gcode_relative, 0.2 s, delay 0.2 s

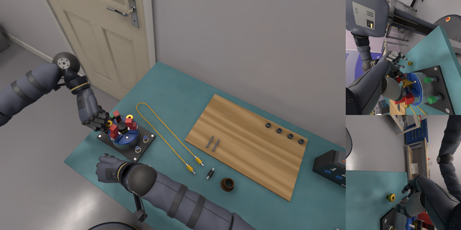R 427 -45 57, 54 21 -82, -36 93 0, 19, tips 15 23 124, 15 71 126, 6 43 74, -10 40 66, -21 39 59. L 546 18 109, 12 -56 -82, 98 20 0, 10, tips 15 -30 124, 16 -63 125, 6 -45 63, -10 -43 56, -22 -41 51. Camera 283 -260 703, 51 10 -86, 23 -97 2

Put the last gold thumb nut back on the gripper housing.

T1 G91 G1 X-0.1 Y-0.8 Z-15.2 A0.0 B0.0 C0.0 S19.0
T2 G91 G1 X0.0 Y-0.2 Z-7.0 A0.0 B0.0 C0.0 S0.0
